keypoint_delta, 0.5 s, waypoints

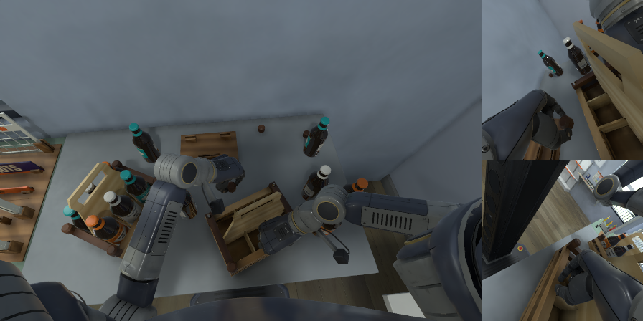R 86 687 123, -5 99 9, -89 -1 -45, 0, tips 15 36 124, 16 57 125, 6 44 74, -9 40 67, -21 39 59. L -29 630 277, 0 100 1, -81 1 -59, 12, tips 15 -28 124, 15 -65 125, 7 -45 63, -10 -43 56, -22 -41 51. Base. Head -6 60. Camera 773, 0 87 50, 100 0 0

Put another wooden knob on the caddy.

R502509501507500503496500498t499495501i499506501m500500500l500500500 L464498454511500505489500493t501488497i501511497r500501500l500500500 B500500500 E500500
